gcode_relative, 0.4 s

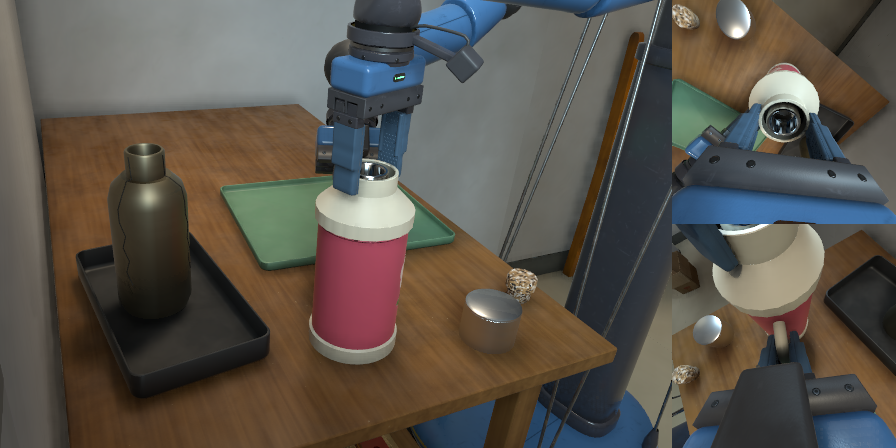R 561 -56 120, 38 60 -71, 84 -54 0, 18. L 603 9 220, 0 0 -100, 98 19 0, 63. Base. Camera 1001 455 461, -56 -69 -46, -80 60 7

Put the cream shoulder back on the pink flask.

T1 G91 G1 X0.0 Y0.0 Z0.0 A0.0 B0.0 C0.0 S0.4
T2 G91 G1 X-0.3 Y0.0 Z-0.6 A0.0 B0.0 C-45.2 S52.8
